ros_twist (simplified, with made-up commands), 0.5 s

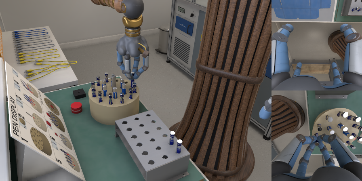R 463 -309 968, 0 0 -100, 19 -98 0, 9, tips 0 -14 178, 14 0 177, 0 15 178, -15 0 178. L 701 293 1149, 0 0 -100, 20 -98 0, 195, tips 0 110 179, 110 0 179, 0 -110 179, -110 0 179. Camera 1229 142 1482, -72 -41 -56, -50 87 1

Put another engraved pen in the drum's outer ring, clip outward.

right_twist: {linear: {x: 0.000, y: 0.001, z: -0.046}, angular: {x: 0.00, y: 0.00, z: 0.00}}
right_gripper: {position: 0.000}
right_thumb: {thumb_x: 0.000, thumb_y: -0.003, thumb_z: 0.002}
right_index: {index_x: 0.005, index_y: 0.000, index_z: 0.004}
right_middle: {middle_x: 0.000, middle_y: 0.006, middle_z: 0.004}
right_ring: {ring_x: -0.007, ring_y: 0.000, ring_z: 0.005}
left_twist: {linear: {x: 0.000, y: 0.000, z: 0.000}, angular: {x: 0.00, y: 0.00, z: 0.00}}
left_gripper: {position: 0.195}
left_thumb: {thumb_x: 0.000, thumb_y: 0.000, thumb_z: 0.000}
left_index: {index_x: 0.000, index_y: 0.000, index_z: 0.000}
left_middle: {middle_x: 0.000, middle_y: 0.000, middle_z: 0.000}
left_ring: {ring_x: 0.000, ring_y: 0.000, ring_z: 0.000}
